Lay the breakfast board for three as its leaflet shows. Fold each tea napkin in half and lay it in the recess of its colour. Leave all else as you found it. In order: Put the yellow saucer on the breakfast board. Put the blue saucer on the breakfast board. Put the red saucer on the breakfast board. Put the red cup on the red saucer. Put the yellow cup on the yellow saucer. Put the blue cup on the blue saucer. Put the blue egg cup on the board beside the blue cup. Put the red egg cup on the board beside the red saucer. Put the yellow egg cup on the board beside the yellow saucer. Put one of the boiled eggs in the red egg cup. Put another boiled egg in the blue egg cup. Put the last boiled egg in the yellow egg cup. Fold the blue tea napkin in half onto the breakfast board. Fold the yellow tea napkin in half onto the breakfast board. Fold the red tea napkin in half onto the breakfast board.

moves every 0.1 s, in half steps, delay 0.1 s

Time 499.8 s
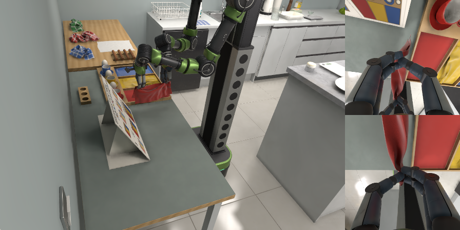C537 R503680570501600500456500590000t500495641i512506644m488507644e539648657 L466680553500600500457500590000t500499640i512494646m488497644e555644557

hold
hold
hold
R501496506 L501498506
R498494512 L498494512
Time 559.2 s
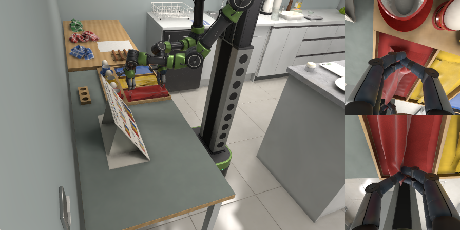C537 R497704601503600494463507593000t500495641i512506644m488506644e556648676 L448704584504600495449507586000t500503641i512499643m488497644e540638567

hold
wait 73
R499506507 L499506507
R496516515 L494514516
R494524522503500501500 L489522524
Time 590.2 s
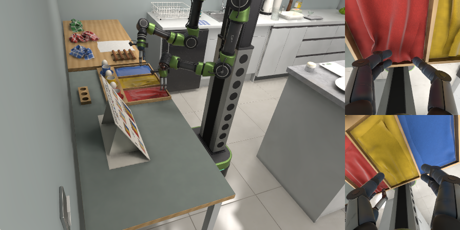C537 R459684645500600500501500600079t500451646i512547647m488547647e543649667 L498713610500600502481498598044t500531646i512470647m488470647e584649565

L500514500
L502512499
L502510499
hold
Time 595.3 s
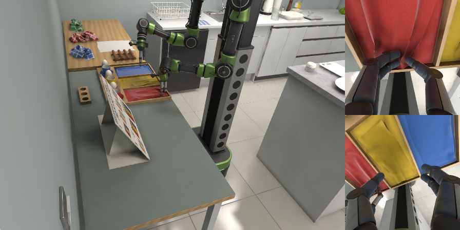C537 R459684645500600500501500600079t500451646i512547647m488547647e543649667 L498716605500600502481498598017t500519646i512485647m488485646e584649565

L503502501491500499500t500498500
L504504500t500497500
L504504498496500500500
L504504498
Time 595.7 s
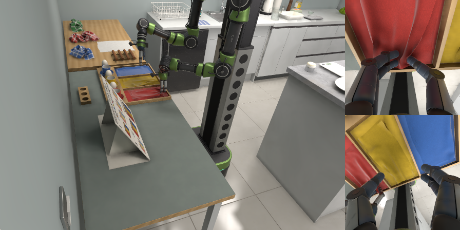C537 R459684645500600500501500600079t500451646i512547647m488547647e543649667 L498716606501600498481502598017t500518646i512484647m488484646e584649565

Lt500498499
hold
hold
hold
L504504498
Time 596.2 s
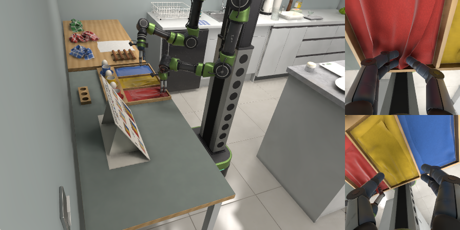C537 R459684645500600500501500600079t500451646i512547647m488547647e543649667 L499716606501600497481503598015t500516645i512484647m488484646e583649565

L504506498t500501500
L503506497497500499500t500496499i500504499m500504499
Lt500490496i500509497m500508497
L504506494t500482492i500515494m500514494
L504504494500500500500t500479490i500517493m500516493
L504502494m500513495
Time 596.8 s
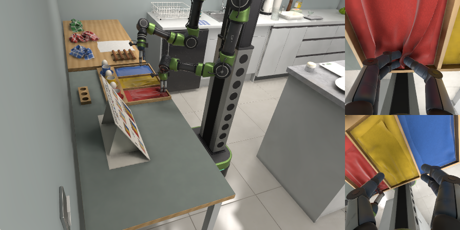C537 R459684645500600500501500600079t500451646i512547647m488547647e543649667 L499717605501600496481505598000t500506641i512493643m488493643e583649565

hold
L505502496i500512495
L505502496t500486493m500511495
hold
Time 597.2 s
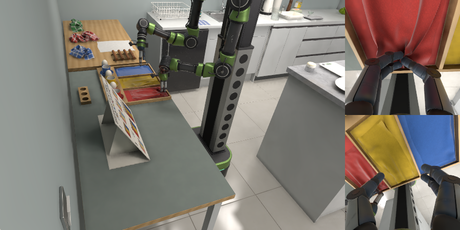C537 R459684645500600500501500600079t500451646i512547647m488547647e543649667 L499717605501600496481504598000t500506641i512494643m488494643e584649565

L503502497m500512495
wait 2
L501500497i500512495
L501496497
L501492497
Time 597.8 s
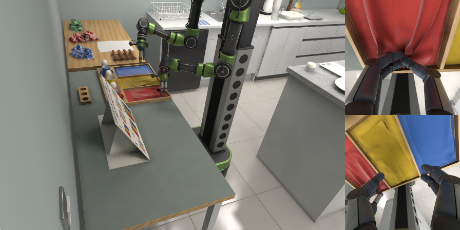C537 R459684645500600500501500600079t500451646i512547647m488547647e543649667 L499716604501600496481504598000t500506641i512494644m488494643e584649565

L503488497t500485492i500512494
L503484497503500501500i500513494
L504482494
L504480494
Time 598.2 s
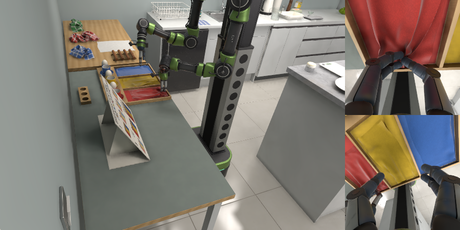C537 R459684645500600500501500600079t500451646i512547647m488547647e543649667 L499714604501600497481503598000t500506641i512494644m488494644e585649565

L503476492503500501500
L501474493
L501472493503500501500
L501472493
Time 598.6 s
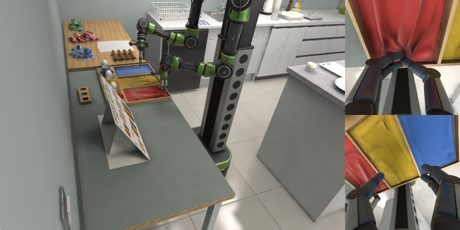C537 R459684645500600500501500600079t500451646i512547647m488547647e543649667 L499711603501600498481502598000t500506641i512494644m488494644e586649564

L503474492502500499500
L502474495
L502478495502500499500
L503484497503500501500
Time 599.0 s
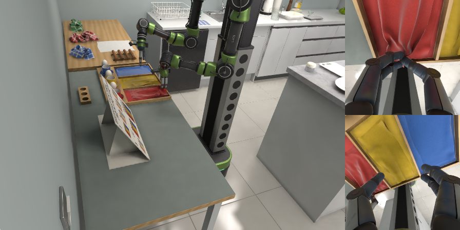C537 R459684645500600500501500600079t500451646i512547647m488547647e543649667 L499706601501600499481501598000t500506641i512494644m488494644e586649564

hold
hold
hold
R501508482504500500500t500502500i500498500m500498500 L495504504500496500500
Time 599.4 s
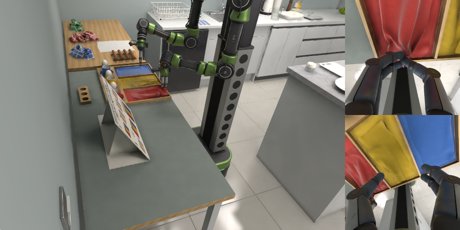C537 R459684645500600500501500600079t500451646i512547647m488547647e543649667 L499705601500600500481500598000t500506641i512494644m488494644e587649564

R497516462508502499500t500504500i500496500m500496500 L490510507503494501500
R494524446511502500500t500503500i500497500 L486514508504490500500
R491528439513502499500t500503500i500498500 L486516508505490502500
R491528439513502501500t500512499i500491500m500491500 L486516508505490502500
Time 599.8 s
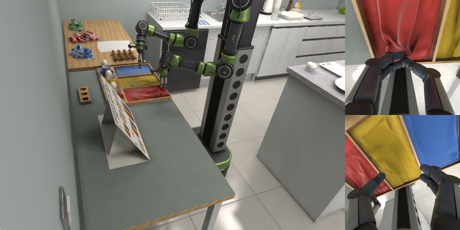C537 R458688638501600506501494600073t500455646i512545647m488544647e541649667 L497707602500600502477498597000t500506641i512494644m488494644e585649564

R493530438513502501500t500505500i500495500m500495500 L487516510505490502500
R492530436513502501500t500505500i500495500m500495500 L490516511505490502500
R493534433516502502500t500504500i500497500m500497500 L491516510505488502500
R493536427518502501500t500513498i500490499m500490499 L491518510505488502500
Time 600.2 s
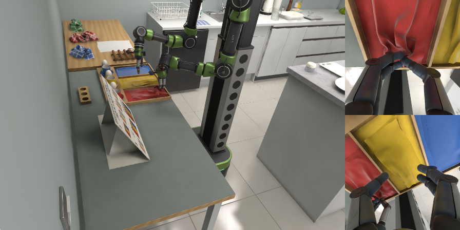C537 R457693628501599514503486599059t500462646i512538647m488538647e537649665 L495710604499600505471495596000t500506641i512494644m488494644e584649565

R493538423520504500500t500505500i500495500m500495500 L491518510503488503500
R492540421522504499500t500502500i500495500m500495500 L492518508503490501500
R493542423522504499500t500504500i500496500m500496500 L496518506503492501500
R497542432518502501500t500511498i500492499m500492499 L498516505
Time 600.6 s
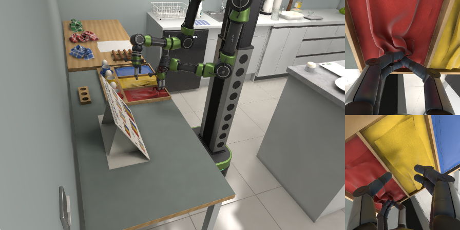C537 R455700616502596526505474596045t500469645i512532647m488531646e530648659 L493713606498600506466493594000t500506641i512494644m488494644e584649565

R500540444513502501500t500501500i500499500m500499500 L500514504
R502536460509502501500t500503500i500496500m500496500 L498512505
R503534471506502499500t500496502i500500501m500501501 L497512503t500485492
R502530480t500497501 L499510503
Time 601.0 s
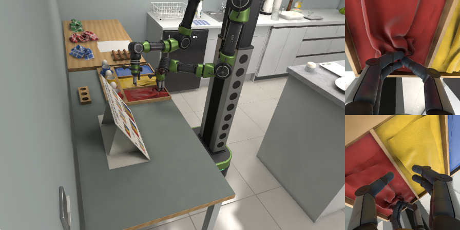C537 R455706608503594533506467594036t500474645i512527646m488527646e526646654 L493716606498600507465493593000t500506641i512494644m488494644e583649565

R503528486503500501500i500501500 L501508502
R503524492 L501504502
R502522495
R501520497
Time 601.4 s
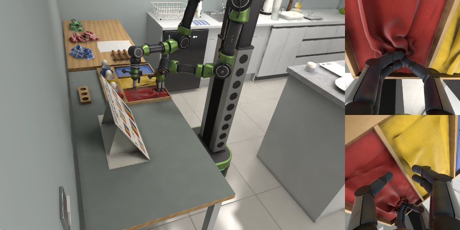C537 R455710606503594535506465594040t500471646i512528647m488528647e525646653 L493716606498600507465493593000t500506641i512494644m488494644e583649565

R502518499
R502514499
R502510499
hold
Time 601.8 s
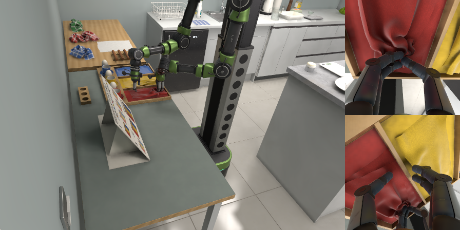C537 R455713605503594534506465594040t500471645i512528647m488528647e525646653 L493716606498600507465493593000t500506641i512494644m488494644e583649565

R501504502
R498502501
R497502499
R495502498
R492502497t500498501
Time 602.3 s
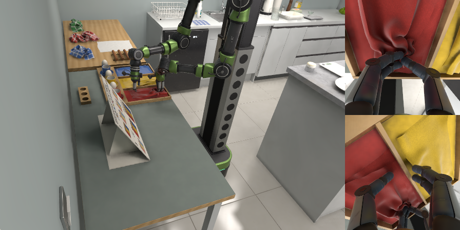C537 R455714605502594534506466594038t500472645i512528646m488528647e524646652 L493716606498600507465493593000t500506641i512494644m488494644e583649565

R488502498t500497501
R488502497
R487502495t500496501
R486502493
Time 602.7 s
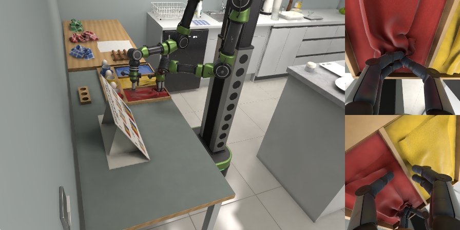C537 R453714604503594534506466594038t500473645i512528647m488528647e522645651 L493716606498600507465493593000t500506641i512494644m488494644e583649565

R486502493t500495501
R486502493t500494501
R489502494
R489502496t500494501
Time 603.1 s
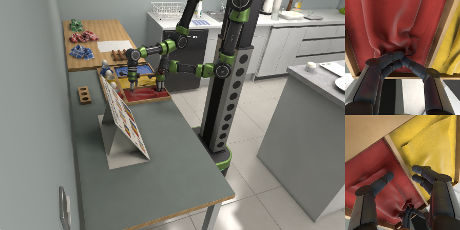C537 R450714603503594534506466594038t500473645i512528647m488528647e520644650 L493716606498600507465493593000t500506641i512494644m488494644e583649565

R490502498t500494501
R492502497t500494501
Rt500494501
Rt500494501
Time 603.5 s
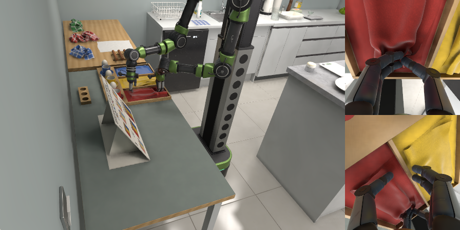C537 R449713602503594534506466594039t500472645i512528647m488528647e519644649 L493716606498600507465493593000t500506641i512494644m488494644e583649565

hold
R501502502t500494501
hold
Rt500494501
Rt500494501
L503500501
L503494501497500499500
L503486501
L505480502497500499500
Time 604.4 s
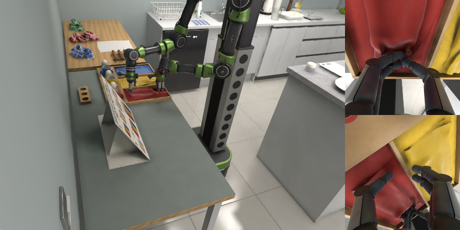C537 R448713602502594534506466594040t500471645i512528646m488528647e518643649 L493716607498600506465493593000t500506641i512494644m488494644e583649565

L508476503497500499500
L512476503497500497500
L515476504495500498500
L515482504495500498500
